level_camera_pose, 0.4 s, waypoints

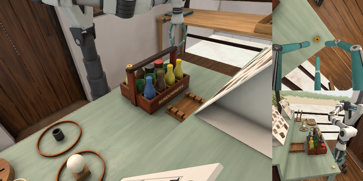R 230 439 1066, 0 100 1, 47 -1 88, 46, tips 0 -30 200, 26 15 200, -26 15 200. Base. Camera 566, -6 60 80, 100 9 0
R558610516500600501547499588046t500500500i500500500m500500500 B500500500

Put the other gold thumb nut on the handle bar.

R558632516500600501547499588046
